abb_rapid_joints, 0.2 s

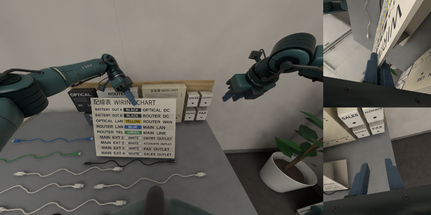R joints 127 69 -108 121 -95 78 -128, 466 -292 1110, 52 -1 -85, 0 -100 1, 30. L joints 99 20 -103 45 -36 99 -60, 538 101 1052, -43 -52 -74, 89 -8 -46, 3. Torso joints 391. Base. Camera 117 -4 1333, 80 -4 -60, -5 -100 0
T_ROB_R: MoveAbsJ [127.3,68.7,-108.2,120.8,-95.0,78.2,-127.7], vmax, fine, tool0;
T_ROB_R: g_MoveTo 30.1;
T_ROB_L: MoveAbsJ [98.8,19.9,-103.0,45.3,-35.7,99.2,-59.6], vmax, fine, tool0;
T_ROB_L: g_MoveTo 2.8;
Set_torso [390.8];
Set_base [0.0,0.0,0.0];

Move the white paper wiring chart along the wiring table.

T_ROB_R: MoveAbsJ [127.4,68.7,-108.2,120.9,-95.0,78.3,-127.6], vmax, fine, tool0;
T_ROB_L: MoveAbsJ [100.0,25.5,-102.7,56.7,-35.7,95.0,-55.7], vmax, fine, tool0;
T_ROB_L: g_MoveTo 0.0;
